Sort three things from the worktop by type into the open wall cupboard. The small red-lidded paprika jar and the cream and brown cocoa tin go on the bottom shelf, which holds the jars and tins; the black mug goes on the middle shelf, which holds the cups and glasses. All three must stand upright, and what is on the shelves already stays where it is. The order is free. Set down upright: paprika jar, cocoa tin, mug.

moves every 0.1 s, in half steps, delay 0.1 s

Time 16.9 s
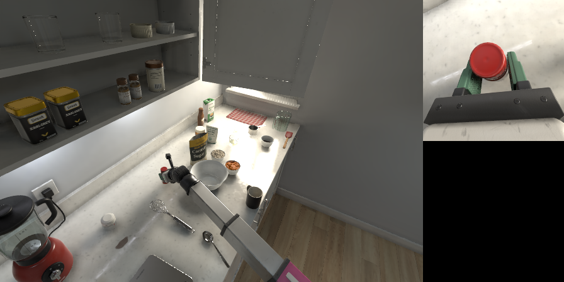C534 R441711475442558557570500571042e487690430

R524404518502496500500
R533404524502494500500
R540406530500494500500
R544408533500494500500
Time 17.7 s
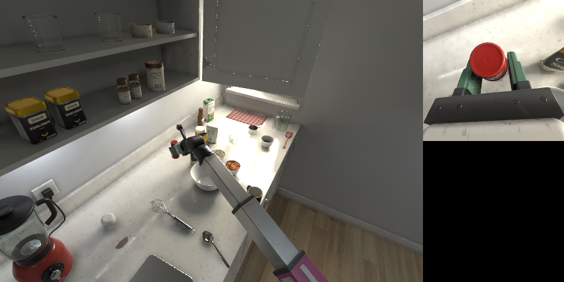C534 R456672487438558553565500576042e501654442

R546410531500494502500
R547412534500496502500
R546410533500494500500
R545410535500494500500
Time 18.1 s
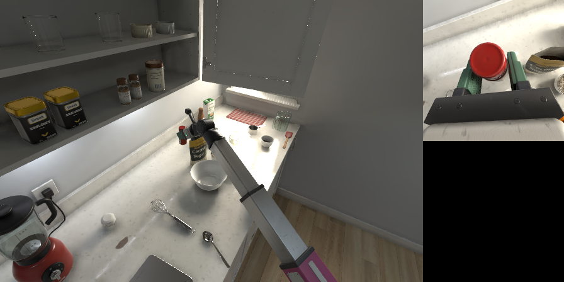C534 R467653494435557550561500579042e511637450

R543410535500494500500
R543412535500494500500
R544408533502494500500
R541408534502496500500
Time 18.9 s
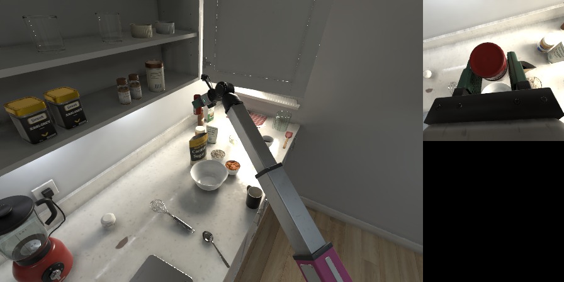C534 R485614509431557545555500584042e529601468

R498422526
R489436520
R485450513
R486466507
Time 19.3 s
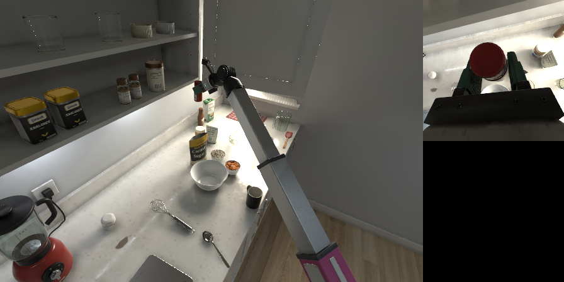C534 R484599515431558544554500584042e529586475

R493484503
hold
hold
hold
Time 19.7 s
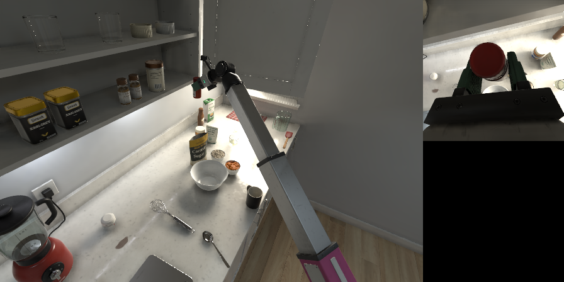C534 R483596515431558544554500584042e528582476

hold
hold
R497496497
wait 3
R495478503
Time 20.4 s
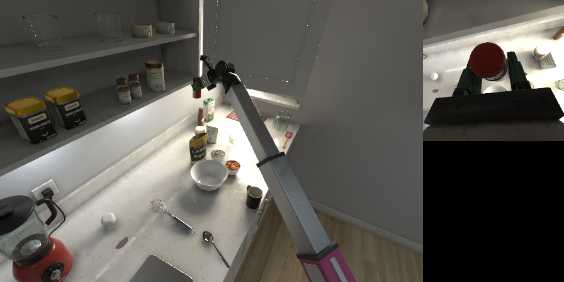C534 R483596515431558544554500584042e527582476

R487456509
R482438514
R477432519
R470438522
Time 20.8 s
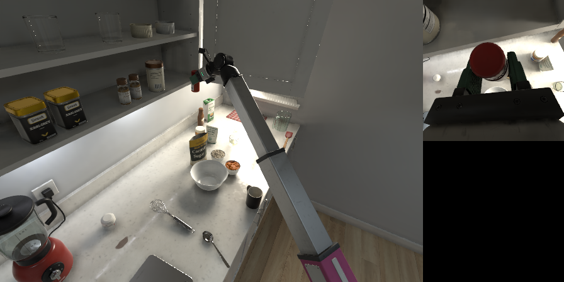C534 R480587518431558544554500584042e525574478

R466450523
R460470523
R453488526
R448498529
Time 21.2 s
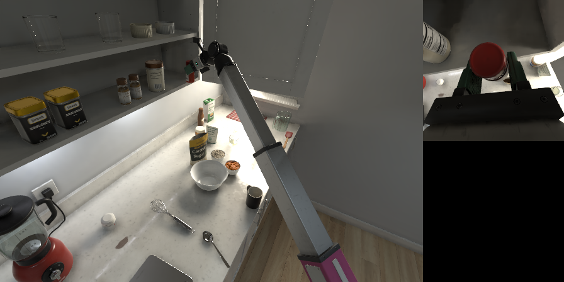C534 R472578523431558544554500584042e518565483

R448498529
R453500526
R458502523
R464502520
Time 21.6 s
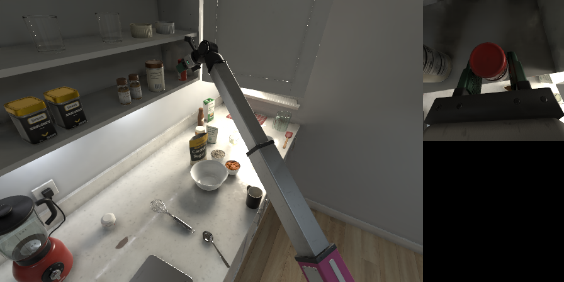C534 R462579529431558544554500584042e508564490

R469502517
R477502511
R484504506
R491500502
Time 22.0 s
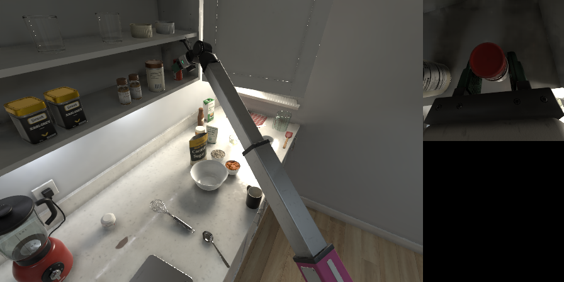C534 R456580533431558544554500584042e502565494

R496498501
hold
hold
R499498498
R499502498
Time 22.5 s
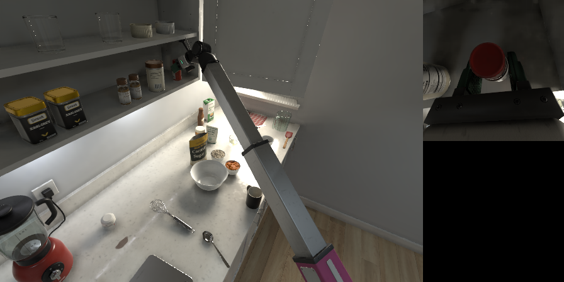C534 R455580534431558544554500584042e501566495

R499506498
R500508498
R500508498
R499498498
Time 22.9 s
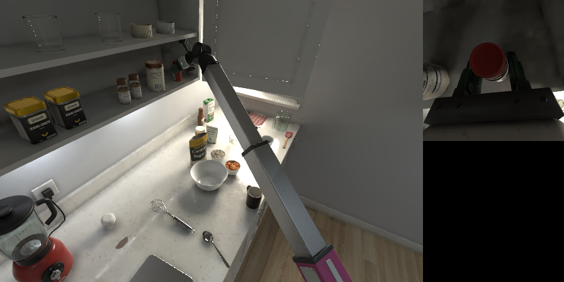C534 R456581534431557544554500584042e501567494

hold
hold
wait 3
R500498500500500500523
hold
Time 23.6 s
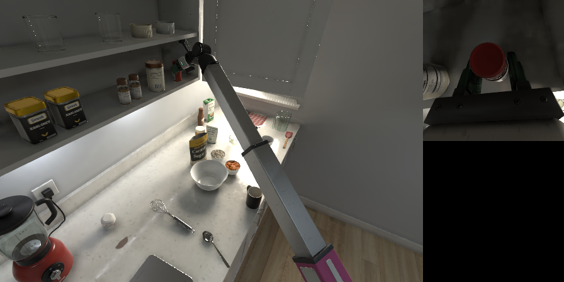C534 R455582533431557544554500584042e501567494

hold
hold
R501496496
R518496484
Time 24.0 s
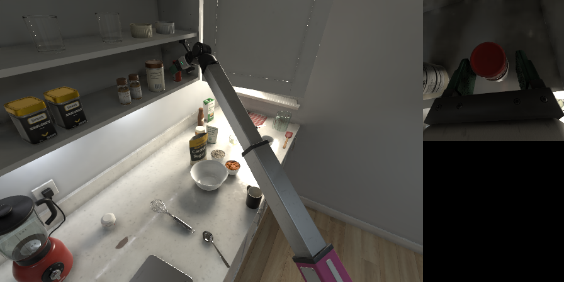C534 R456582534431557544554500584065e501567495

R540496470
R564496456
R580496447
R590498441500500502500
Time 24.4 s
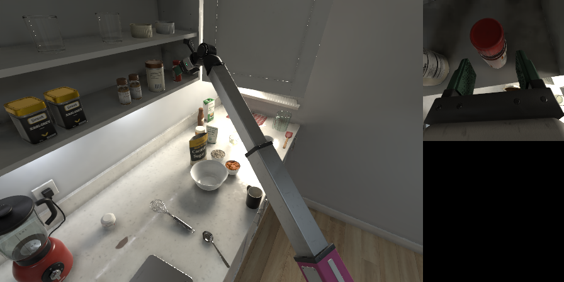C534 R464581528431557544554500584065e509567489

R590506441497504503529
R584518440489510510500
R580530439480514516500
R573540445475516519500
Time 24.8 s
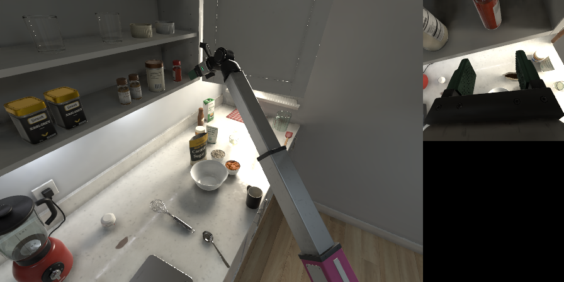C534 R483583516430556544556505582077e528570476

R563544451475518519500
R556546456475520521500
R551544457475520521500
R547544458475518521500
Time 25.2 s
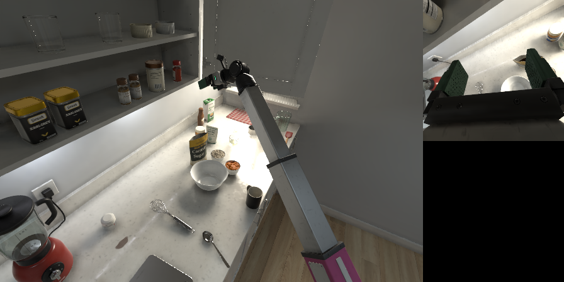C534 R498593505428554544564529571094e543581465

R547544458475518521500
R549544460472518522500
R547544460472516522500
R544544461473516520500
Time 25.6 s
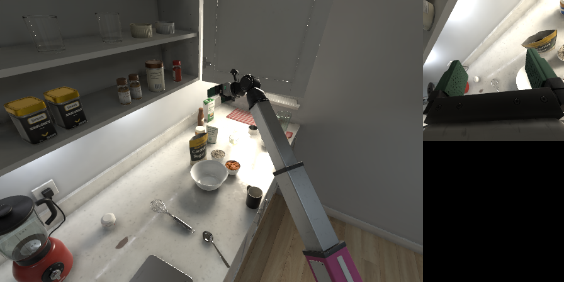C534 R509603496425550543566552554094e554593456

R544544461473516520500
R544546461473516520500
R544546463473516520500
R542546463473516520500
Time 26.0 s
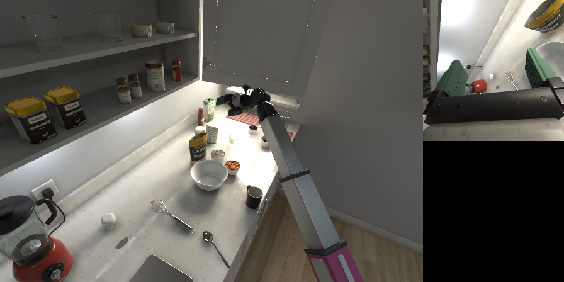C534 R519613488423547542562572533094e565604448

R542546463473516520500
R542546463471514520500
R541546465471514520500
R541548465471514520500
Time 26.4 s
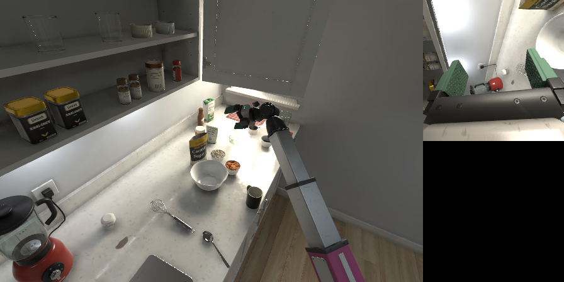C534 R528623480420544542552585509094e575616440

R541548465471514520500
R541548465471514520500
R539548464471514520500
R539550464471512520500
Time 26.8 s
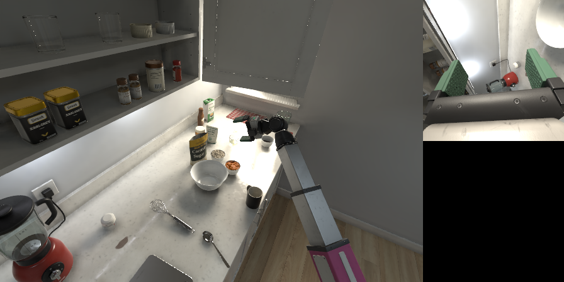C534 R537634472418540541538591485094e585628432

R539550464471512520500
R539550464471512520500
R539550464469512519500
R541554467469512519500
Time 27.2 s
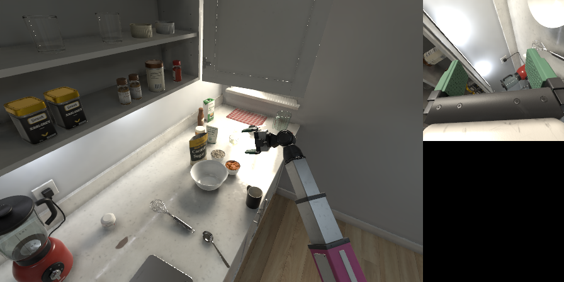C534 R546645465416537540521590462094e594640425

R538556468469512519500
R536558468469510519500
R538558468469510519500
R538560468469512517500
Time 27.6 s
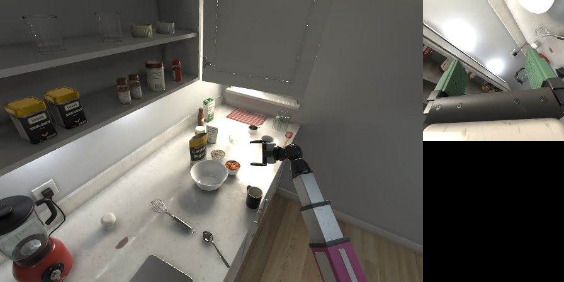C534 R555657458414533539504580440094e603653417

R537562466469512517500
R536564468469510519500
R536564468469508519500
R538564468469508519500
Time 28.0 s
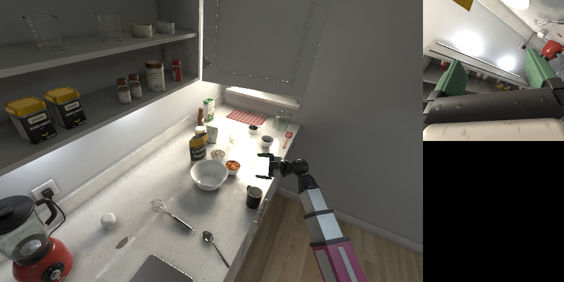C534 R564671451413530539488563423094e611668410

R538566468467510517500
R536566469467510517500
R536568469469508519500
R536568469469508519500
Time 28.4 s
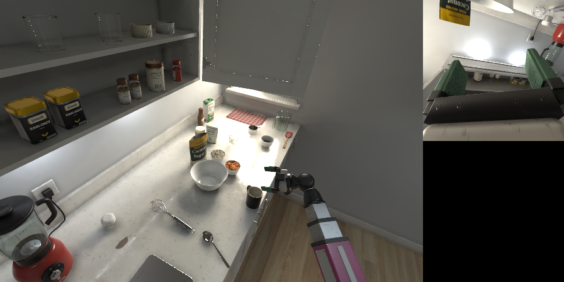C534 R572686444411526538474540412094e619682402

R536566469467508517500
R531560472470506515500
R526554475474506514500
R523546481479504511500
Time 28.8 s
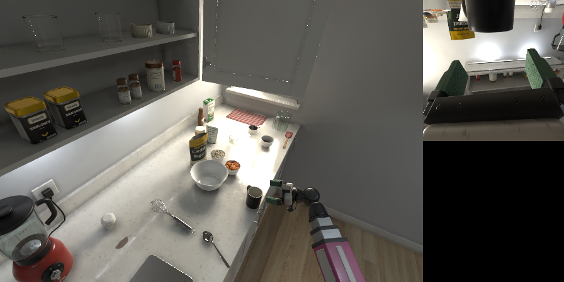C534 R580701438410522537466514407094e627697396

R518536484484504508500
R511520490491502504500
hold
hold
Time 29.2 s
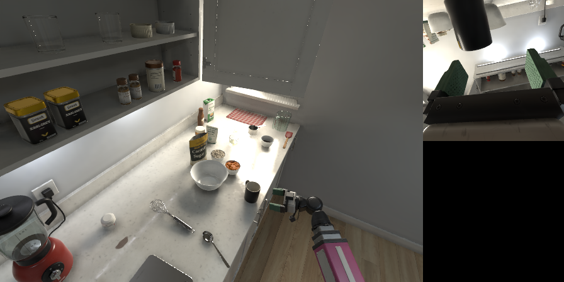C534 R584709434409520537463500407094e630704392

hold
hold
R488508518500502500500
R477516538500504500500
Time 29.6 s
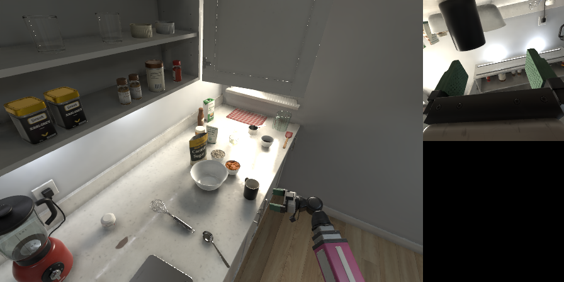C534 R584709435409521537463500407094e630704392

R468522550500504500500
R465526553500504500500
R460526554500504500500
R461524552500506498500
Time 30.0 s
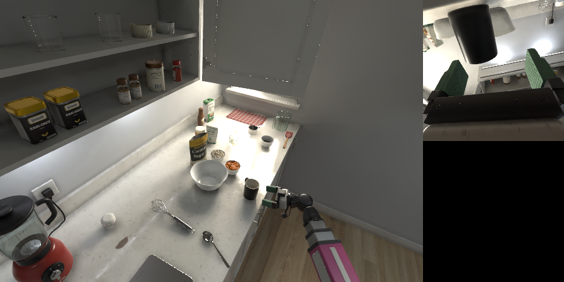C534 R577714446410520539460500408094e625708400

R460520546
R462518540500504500500
R465516535
R467512527
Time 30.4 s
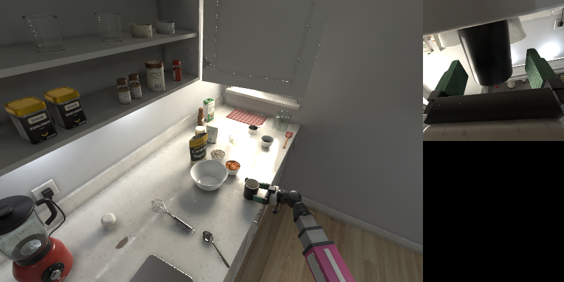C534 R569719456412521542457500410094e617712409

R470508522
R473506518
R478506513
R484504508
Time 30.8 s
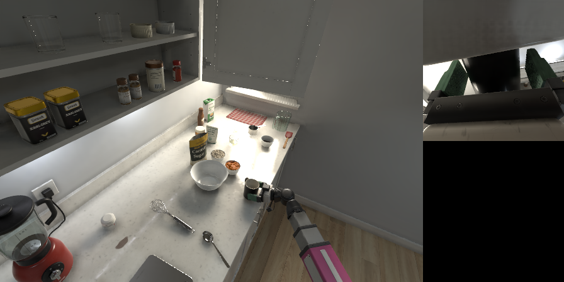C534 R563721460412521542457500410094e612714415

R489500504
hold
hold
hold
R500498500500502500460
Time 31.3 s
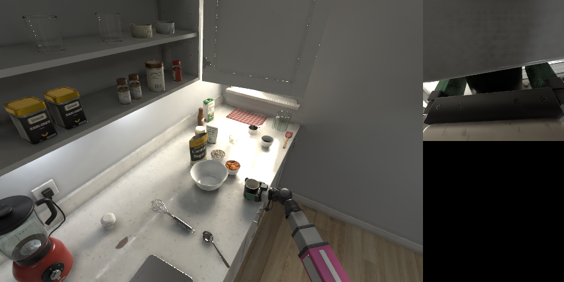C534 R561722461412521542457500410094e610715416

R500498500500502500460
R498498500500500500460
R498498500500500500490
R498488500500500500490
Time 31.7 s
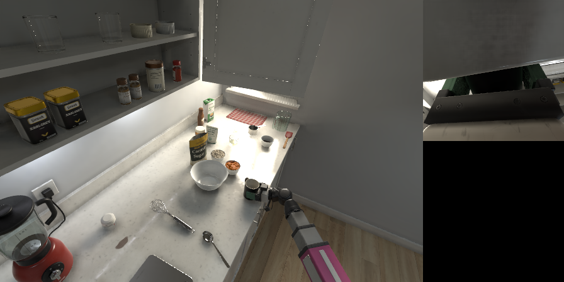C534 R561722461412521543456500410077e610715416

R496470499500500500490
R490446498
R483424494500498500500
R473408492
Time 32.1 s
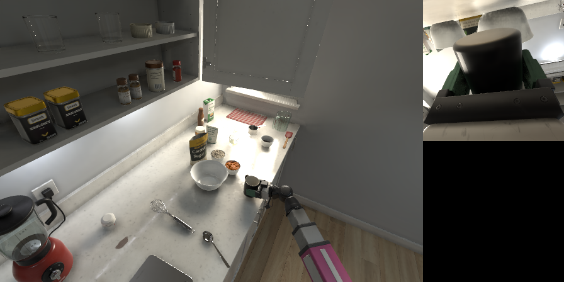C534 R560714461412521543456500410077e609710416

R462402489
R454400487502498500500
R448402486
R444406487500498502500
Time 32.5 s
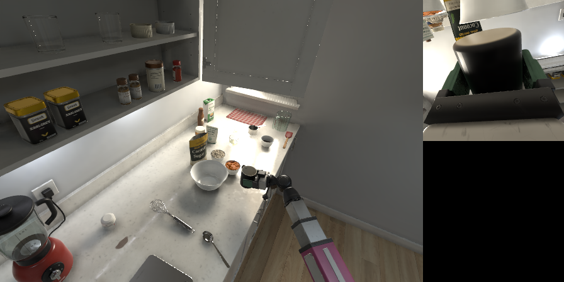C534 R552693459412521542457500409077e603692415

R442408486500498502500
R440408484500496500500
R440408484
R440408484501496502500
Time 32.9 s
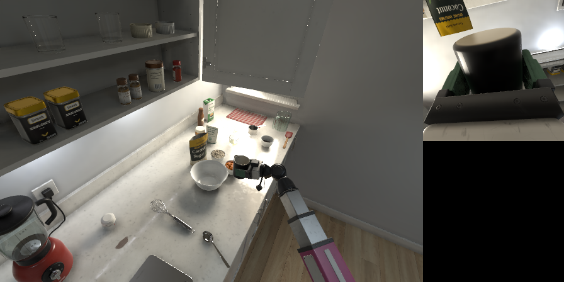C534 R539674455411522540459500409077e592675414

R440410484
R440410484500498500500
R438410483500498500500
R438408483502496500500
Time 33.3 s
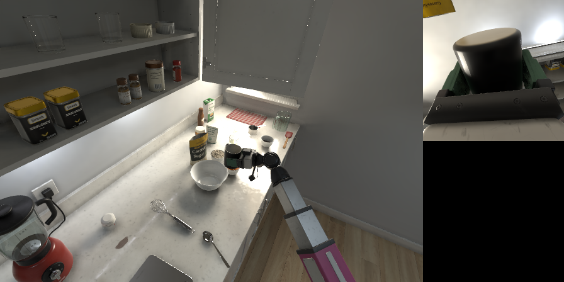C534 R526655452410521538461500408077e581658413

R440410484
R438410483500496502500
R438410483
R438410483500498500500
